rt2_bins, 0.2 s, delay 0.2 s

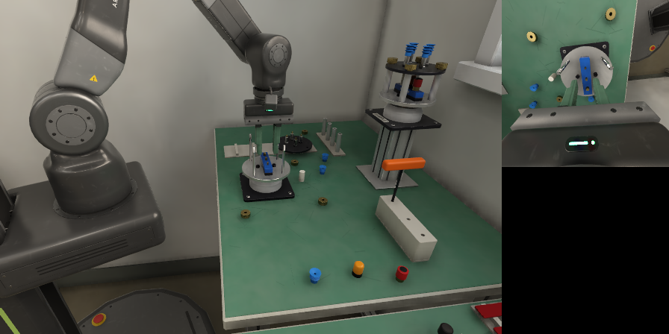R 455 -59 931, -1 -2 -100, -93 38 0, 29. Base. Camera 119 -612 1259, 40 76 -51, 88 -47 -1

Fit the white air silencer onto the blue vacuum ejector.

0 157 121 132 128 127 109 190 128 128 128
